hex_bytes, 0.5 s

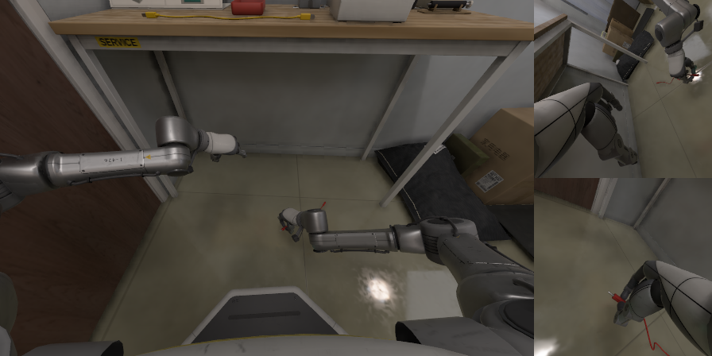R 88 784 392, -3 100 -1, -61 -1 79, 0, tips 18 41 122, 19 63 123, 7 48 70, -11 46 62. L -132 449 497, -3 87 48, -97 8 -21, 57, tips 10 -1 134, 16 -100 136, 7 -47 80, -11 -43 71. Base. Head -3 48. Camera 940, 0 75 67, 100 0 0

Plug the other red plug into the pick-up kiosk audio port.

6B98A74C6800800800FFF7F47F780B8008008008008008008008008008AD840977872A515ABBBC82372A8038018E9801800800800800800800800800800800800
